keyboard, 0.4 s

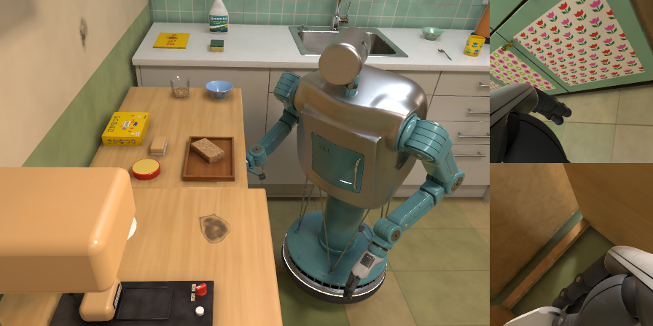R -85 932 1134, -52 80 -30, -69 -60 -40, 3, tips 14 34 125, 25 51 126, 6 52 125. L 417 1071 813, 0 100 0, 68 0 73, 96, tips 15 12 123, 21 -106 124, 4 -106 125. Camera 1519, 2 58 82, 100 -3 0

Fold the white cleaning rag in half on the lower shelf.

R> d3 f2 w6 q4 x3
